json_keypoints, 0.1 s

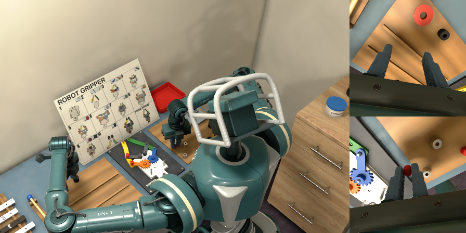R 390 -113 62, 0 0 -100, -37 -93 0, 14. L 479 337 108, 0 0 -100, 51 -86 0, 52. Base. Camera -429 694 1386, 51 -49 -71, -67 -74 3
{"right": {"points": [390.1, -113.7, 182.5, 396.3, -97.7, 62.5, 383.6, -129.3, 62.4]}, "left": {"points": [479.7, 336.9, 228.4, 497.6, 306.0, 108.3, 460.8, 368.2, 108.5]}, "base": [0.0, 0.0, 0.000]}

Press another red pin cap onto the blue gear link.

{"right": {"points": [423.6, -83.0, 186.1, 428.5, -70.1, 66.2, 418.4, -95.2, 66.1]}, "left": {"points": [479.7, 337.1, 228.0, 497.6, 306.0, 107.9, 460.8, 368.3, 108.1]}, "base": [0.0, 0.2, 0.000]}
